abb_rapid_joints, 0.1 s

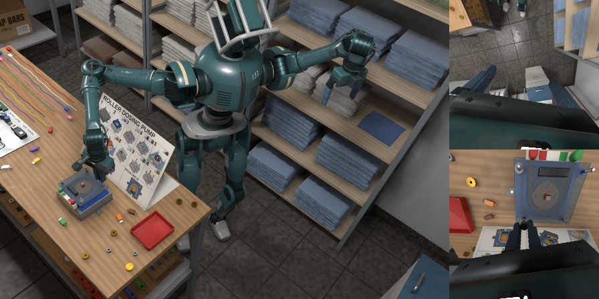R joints 92 125 -103 116 -96 81 41, 174 -560 999, -1 0 -100, -76 -65 1, 15. L joints 141 41 -102 85 128 -115 48, 397 232 1390, 0 0 -100, 0 100 0, 110. Torso joints 495. Base. Camera 1167 -654 2206, -59 36 -72, 40 91 12
T_ROB_R: MoveAbsJ [92.0,125.3,-103.0,115.6,-96.1,80.6,40.7], vmax, fine, tool0;
T_ROB_R: g_MoveTo 14.6;
T_ROB_L: MoveAbsJ [141.4,41.3,-102.2,84.7,127.5,-115.1,47.9], vmax, fine, tool0;
T_ROB_L: g_MoveTo 110.0;
Set_torso [495.3];
Set_base [0.0,0.0,0.0];

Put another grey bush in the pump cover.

T_ROB_R: MoveAbsJ [91.9,125.2,-103.9,115.4,-96.5,79.7,40.7], vmax, fine, tool0;
T_ROB_R: g_MoveTo 7.8;
Set_base [-0.1,0.0,0.0];
